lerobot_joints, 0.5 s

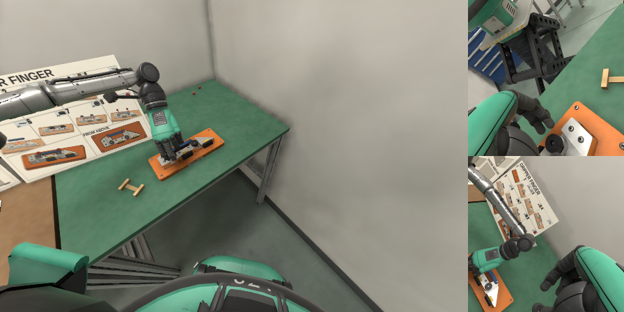R joints 123 2 -75 51 -65 83 163, 498 123 427, 0 0 -100, 26 97 0, 8, tips 15 31 125, 15 63 125, 6 43 74, -10 40 66, -21 39 59. L joints 95 59 -98 88 122 -99 -119, 417 286 67, 0 0 -100, 85 53 0, 31, tips 15 -23 124, 24 -70 125, 6 -70 125, -10 -41 66, -22 -39 59. Torso joints 256. Base. Camera 127 14 453, 61 12 -78, 17 -99 -2
{"right_j1.pos": 123.0, "right_j2.pos": 2.1, "right_j3.pos": -75.5, "right_j4.pos": 51.3, "right_j5.pos": -65.5, "right_j6.pos": 82.6, "right_j7.pos": 162.9, "right_grip.pos": 8, "right_thumb_x.pos": 14.7, "right_thumb_y.pos": 30.8, "right_thumb_z.pos": 124.5, "right_index_x.pos": 15.4, "right_index_y.pos": 63.2, "right_index_z.pos": 125.5, "right_middle_x.pos": 6.5, "right_middle_y.pos": 43.5, "right_middle_z.pos": 74.1, "right_ring_x.pos": -10.1, "right_ring_y.pos": 40.4, "right_ring_z.pos": 66.1, "right_little_x.pos": -21.4, "right_little_y.pos": 38.8, "right_little_z.pos": 59.3, "left_j1.pos": 95.1, "left_j2.pos": 59.4, "left_j3.pos": -98.5, "left_j4.pos": 88.1, "left_j5.pos": 121.7, "left_j6.pos": -99.3, "left_j7.pos": -119.4, "left_grip.pos": 33, "left_thumb_x.pos": 15.3, "left_thumb_y.pos": -23.4, "left_thumb_z.pos": 124.4, "left_index_x.pos": 23.7, "left_index_y.pos": -69.6, "left_index_z.pos": 125.3, "left_middle_x.pos": 6.0, "left_middle_y.pos": -69.9, "left_middle_z.pos": 125.1, "left_ring_x.pos": -9.9, "left_ring_y.pos": -40.5, "left_ring_z.pos": 65.5, "left_little_x.pos": -21.8, "left_little_y.pos": -39.4, "left_little_z.pos": 59.1, "t1.pos": 256.0, "forward.pos": 0.0, "left.pos": 0.0, "turn_left.pos": 0.0}

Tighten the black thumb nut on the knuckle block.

{"right_j1.pos": 123.0, "right_j2.pos": 2.1, "right_j3.pos": -75.5, "right_j4.pos": 51.3, "right_j5.pos": -65.5, "right_j6.pos": 82.6, "right_j7.pos": 163.0, "right_grip.pos": 7, "right_thumb_x.pos": 14.6, "right_thumb_y.pos": 30.8, "right_thumb_z.pos": 124.5, "right_index_x.pos": 15.3, "right_index_y.pos": 63.1, "right_index_z.pos": 125.4, "right_middle_x.pos": 6.4, "right_middle_y.pos": 43.4, "right_middle_z.pos": 74.1, "right_ring_x.pos": -10.2, "right_ring_y.pos": 40.6, "right_ring_z.pos": 65.4, "right_little_x.pos": -21.2, "right_little_y.pos": 38.8, "right_little_z.pos": 59.3, "left_j1.pos": 95.3, "left_j2.pos": 60.3, "left_j3.pos": -97.7, "left_j4.pos": 88.5, "left_j5.pos": 122.6, "left_j6.pos": -98.5, "left_j7.pos": -116.4, "left_grip.pos": 33, "left_thumb_x.pos": 15.8, "left_thumb_y.pos": -22.9, "left_thumb_z.pos": 124.3, "left_index_x.pos": 23.3, "left_index_y.pos": -69.8, "left_index_z.pos": 125.3, "left_middle_x.pos": 6.0, "left_middle_y.pos": -70.7, "left_middle_z.pos": 125.1, "left_ring_x.pos": -9.9, "left_ring_y.pos": -40.7, "left_ring_z.pos": 65.7, "left_little_x.pos": -21.5, "left_little_y.pos": -39.3, "left_little_z.pos": 59.3, "t1.pos": 256.0, "forward.pos": 0.0, "left.pos": 0.0, "turn_left.pos": 0.0}
